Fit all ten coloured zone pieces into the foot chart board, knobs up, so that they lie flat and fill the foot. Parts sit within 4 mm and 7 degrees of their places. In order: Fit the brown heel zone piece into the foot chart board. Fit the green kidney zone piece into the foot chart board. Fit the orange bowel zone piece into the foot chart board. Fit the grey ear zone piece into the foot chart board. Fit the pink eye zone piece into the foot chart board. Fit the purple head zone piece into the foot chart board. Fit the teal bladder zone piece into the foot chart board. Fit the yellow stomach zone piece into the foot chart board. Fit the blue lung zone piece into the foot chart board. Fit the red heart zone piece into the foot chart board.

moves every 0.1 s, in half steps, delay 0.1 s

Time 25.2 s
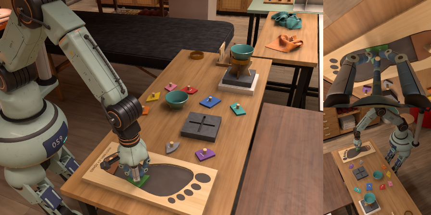C535 R467667399501600501484500599012t500487646i512507646m487507647e417542435

Rt500492500i506503500m495503500
hold
R500496500
R499490498t500500501
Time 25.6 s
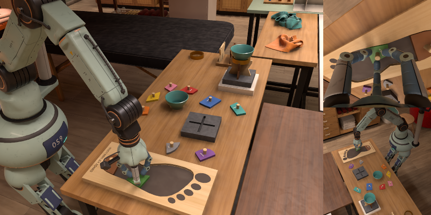C535 R467667399501600501484500599029t500478646i519511646m480511646e416542435

R499478498
R500464500
R501466502
R500482500
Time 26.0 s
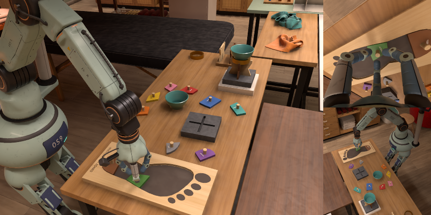C535 R466661399502600500484500599029t500478647i519511646m481511646e414539437

hold
hold
hold
R500496500
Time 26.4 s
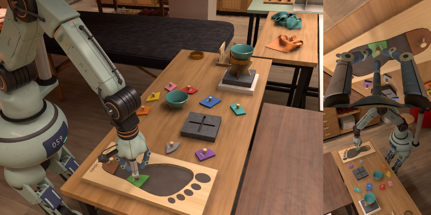C535 R466660399501600501484500599029t500478647i519511646m481511646e414539437

R500488500
R500474503500502500500
R499464508
R501460526500502500500
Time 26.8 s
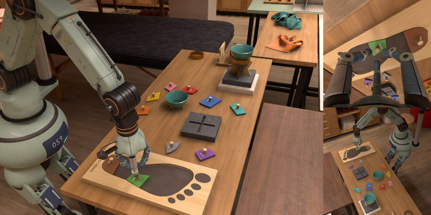C535 R466655400502600500485500599029t500478647i519511646m481511646e412536439

R501464548
R501476567500504500500
R501488575
R502496577501504502500
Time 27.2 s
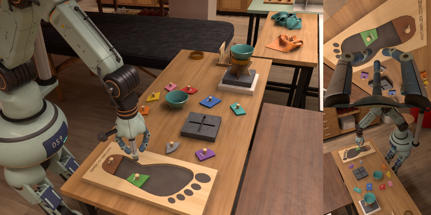C535 R467650413502600500487500599029t500478647i519511646m481511646e408531446

R501500575501504502500
R502502577
R500502578501504502500
R499500579
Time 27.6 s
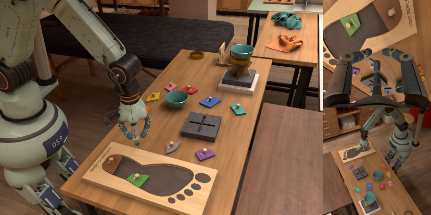C535 R467650429501600500490500599029t500478647i519511646m481511646e407528453

R499498579500504500500
R499500577
R499502577503502500500
R499502577503504500500
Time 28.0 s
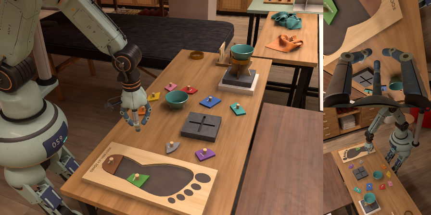C535 R466650447501600500492500600029t500478647i519511646m481511646e406526460

R498500575
R499498574500504500500
R501500575
R500502578501502502500
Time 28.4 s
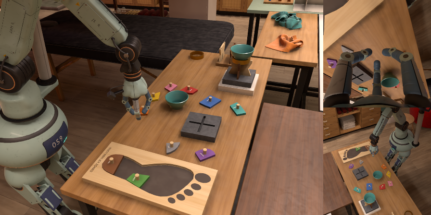C535 R466650463501600499495501600029t500478647i519511646m481511646e405525466

R499502579501504502500
R499502579
R499504579502504499500
R499506579
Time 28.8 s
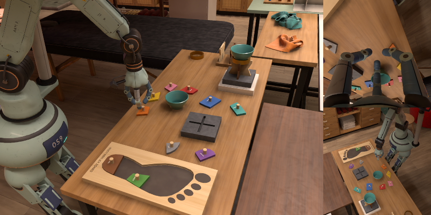C535 R466650480501600499497501600029t500478647i519511646m481511646e406525472

R499512579501502502500
R500524568501504502500
R501538554
R500544531
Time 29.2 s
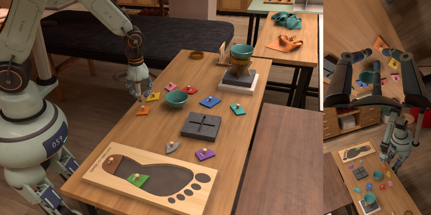C535 R466656495500600499500501600029t500478647i519511646m481511646e410528479

R499542514
R500530503
R499518498
R499518498
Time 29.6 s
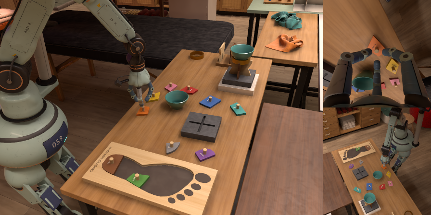C535 R466662497500600500500500600029t500478647i519511646m481511646e415531480

R500522500
R500524500
R500522500
R502520499
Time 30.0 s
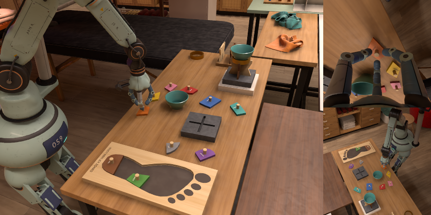C535 R465667497500600500500500600029t500478647i519511646m481511646e418534481

R502516499
R500512500
R500506500
hold
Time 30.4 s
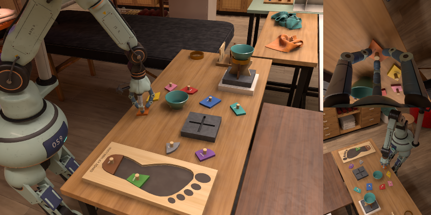C535 R466670497500600500500500600029t500478647i519511646m481511646e419535481

hold
Rt500506499i497498500m504498500
hold
Rt500505500i497498500
Rt500504500i496498500m504498500
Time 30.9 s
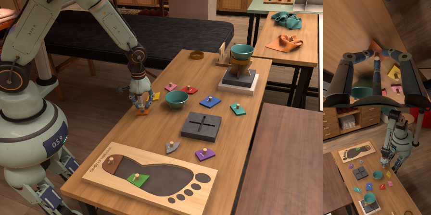C535 R466670497500600500500500600020t500483646i517510646m484509646e419535481

Rt500504500m504498500
Rt500505500i496498500m504498500
Rt500504500i496498500m504498500
Rt500504500i496498500m504497500
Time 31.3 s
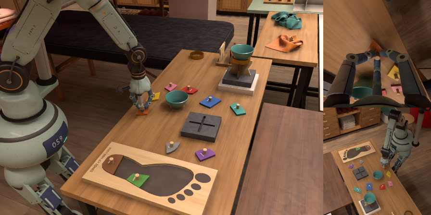C535 R466670497500600500500500600012t500488647i513508646m488507647e419535481

Rt500499500i498499500m500499500
Rt500506497i493496496m507496496
Rt500512493i486492491m515492490
Rt500516491i481489487m520489486
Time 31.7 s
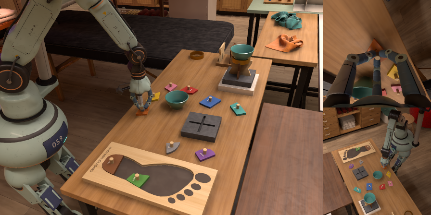C535 R466670497500600500500500600008t500490646i511507646m489506646e419535481

hold
Ri483490489
Rm518490489
hold
hold
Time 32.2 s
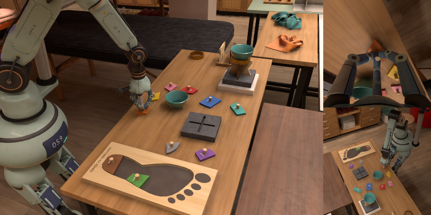C535 R466670497500600500500500600006t500491645i510506645m490505645e419535481

R500496500
R500490500
R500478500
R500466500500502500500
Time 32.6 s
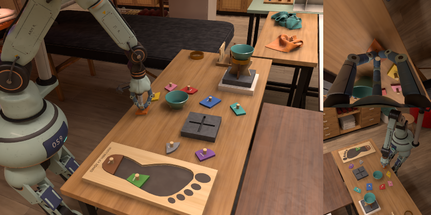C535 R466668497500600500500500600006t500491645i510506645m490505645e418534481

R499454498500510500500
R499446496500516500500
R498446488500524500500
R495450478500530500500
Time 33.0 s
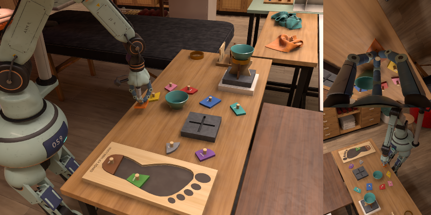C535 R466658496500600500508500600006t500491645i510506645m490505645e411528479

R495464463501532502500t500513493i483489489m519491488
R496476451500532503500
R497486447498530501500
R495494444500530500500
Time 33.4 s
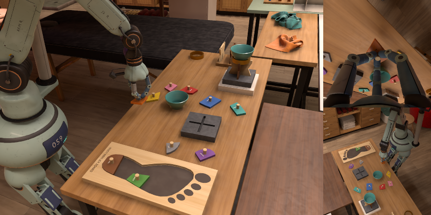C535 R465651488500600500532500595006t500491645i511506645m490506645e406525474

R493498445500532500500
R492498444498532501500
R492498444498530501500
R491500442500532500500
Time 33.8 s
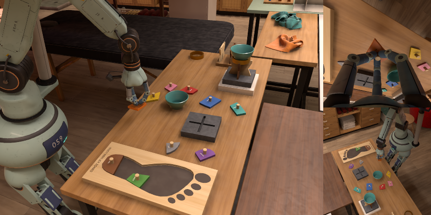C535 R463650475500600500553500585006t500491645i511506645m490506645e404524470

R490500441499532498500
R490500441497532500500
R490500441498530501500
R491500440500532500500
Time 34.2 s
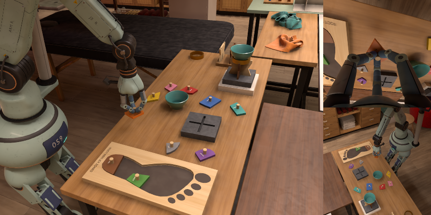C535 R461650463500600500572500569006t500491645i511506645m490506645e402523465

R492498441500532500500
R491498442498532501500
R492500444498530501500
R494500443497530500500
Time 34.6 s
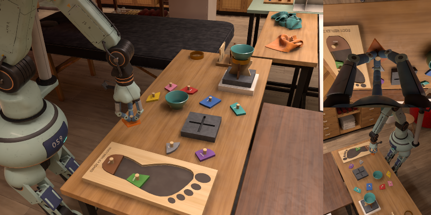C535 R459650450500600500586500550006t500491645i511506645m490506645e402523461

R494500440499532498500
R492500441500532500500
R494500443498530501500
R494500443498530501500
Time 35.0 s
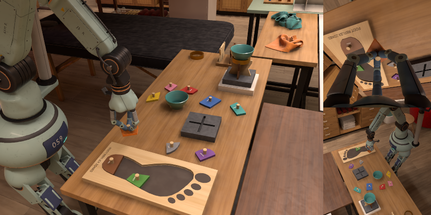C535 R458650437500600501596500529006t500491645i511506645m490506645e402524456

R491500442500532500500
R492500444499532498500
R492502444497532500500
R492506444498532501500
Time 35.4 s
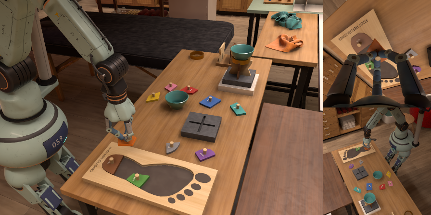C535 R456650424500600500600500505006t500491645i511506645m490506645e402525452

R493514445500532500500
R493522448500530500500
R497534459498524501500
R498544470497520500500
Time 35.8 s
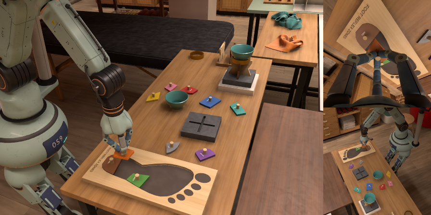C535 R454654413500600501598501482006t500491645i511506645m490506645e405529445

R499544483
R498538491500504500500
R497526497
R499516498
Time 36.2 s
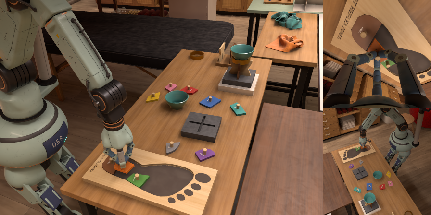C535 R454663409499600500597501475006t500491645i511506645m490506645e409533441

R500508500
hold
Ri482491489
hold
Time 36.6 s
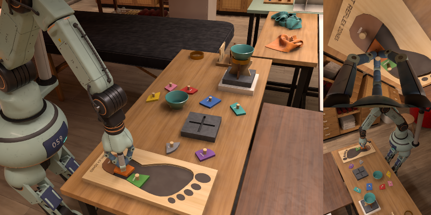C535 R454664409499600500597501475006t500491645i511506645m490506645e410534441

hold
R499502498499502498500
R499504496497504497500
R499506498
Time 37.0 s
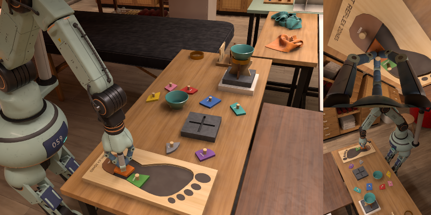C535 R454664409500600499597500474006t500491645i510506645m490506645e410534441

R497508500500502500500
R499510498
R499510496
R498508494
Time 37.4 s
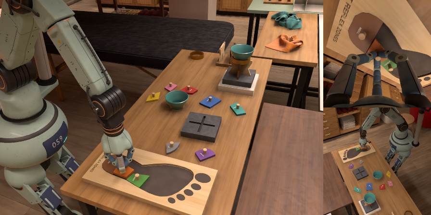C535 R454666409500600499596499473006t500491645i510506645m490506645e411535440

R496504493
hold
R499502498
hold
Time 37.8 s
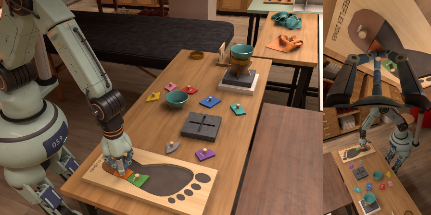C535 R453667408500600499596499473006t500491645i511506645m490506645e411535439

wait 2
Rt500506497i491495495m510495495
Rt500499500i499500500m501500500
Rt500498500i502501500m498501500
Rt500496500i503502500m497502500
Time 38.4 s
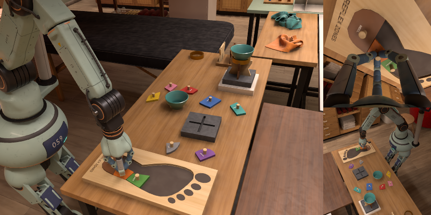C535 R453667408500600499596499473009t500490646i512507646m489507646e411535439

Rt500491500i507504500m493504500
Rt500490500i508505500m492504500
Rt500492501i506503501m494503501
Ri502501501
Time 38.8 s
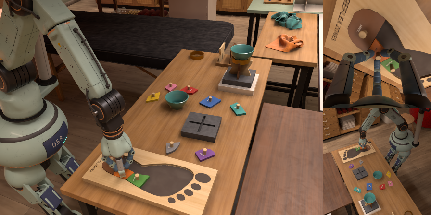C535 R453667407500600499596499473025t500480646i518511646m483510646e411535439

R500496500
R500490500
R500478500
R500466500
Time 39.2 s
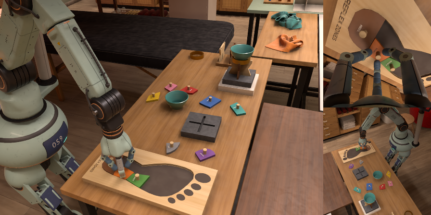C535 R453666407500600499596499473028t500478646i519511647m481511647e410534440

R500468500
R500484500
hold
hold
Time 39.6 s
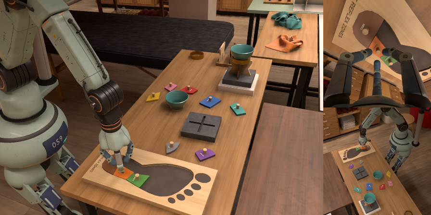C535 R453661407501600499596499473028t500478646i519511647m481511647e408532442

hold
R500494500
R501486502500498500500
R505476503500492500500
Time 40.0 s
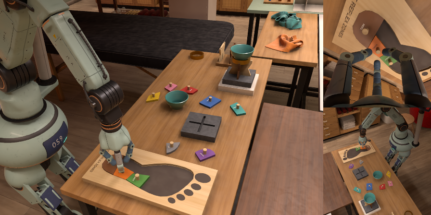C535 R453660407500600499596499473028t500478646i519511647m481511647e407531442

R512470508500488500500
R528474521500486500500
R547482534500482500500
R557490543501480502500
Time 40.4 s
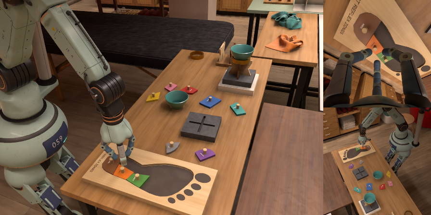C535 R458654411501600499598499482028t500478646i519511647m481511647e407530446

R563496547501478502500
R563502547500478500500
R559504545502480499500
R559500545502480499500
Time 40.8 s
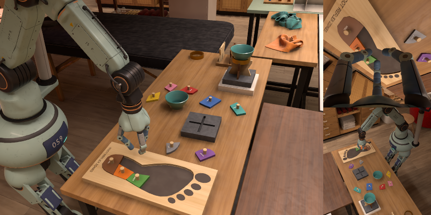C535 R471654421500600499600500498028t500478646i519511647m481511647e413533449

R561500545500478500500
R563500547500478500500
R561504545502478499500
R556514542502480499500
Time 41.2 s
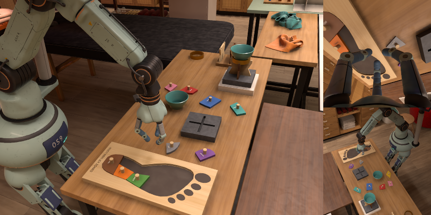C535 R484654431500600499599500514028t500478646i519511647m481511647e420538453

R549524537502482499500
R535534526500486500500
R519536510500490500500
R508528504
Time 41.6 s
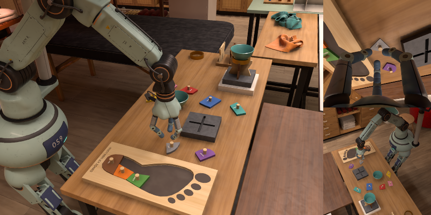C535 R493659438499600500597501526028t500478646i519511647m481511647e427545454

R503518500
R500516500
R500520500
R500522500
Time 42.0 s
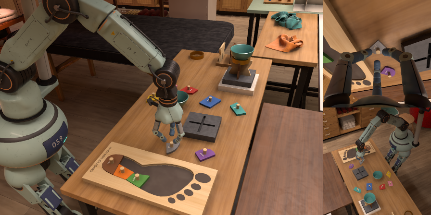C535 R494664438499600500596501528028t500478646i519511647m481511647e429547454

R500522500
R500520500
R500516500
R500512500
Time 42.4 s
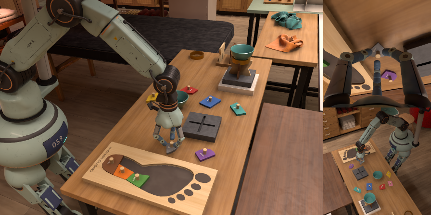C535 R494669438500600500596500527028t500478646i519511647m481511647e431549453

R500508500
R500504500
hold
hold
